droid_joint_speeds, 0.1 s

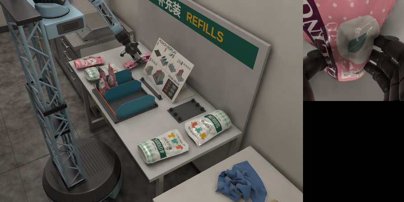R joints -51 98 -32 86 -12 -21 -6, 718 224 39, 50 -3 -87, 18 98 6, 63, tips 0 -52 176, 30 36 178, 0 34 179, -30 32 179. Torso joints 983. Camera -361 -1431 1301, 44 61 -66, 81 -59 0

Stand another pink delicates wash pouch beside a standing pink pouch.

[-0.05, -0.10, 0.00, 0.15, 0.00, -0.04, -0.01, 0.69, 0.000, 0.036, -0.002, 0.000, -0.019, 0.001, 0.000, -0.020, 0.000, 0.000, -0.010, -0.010, 0.000]
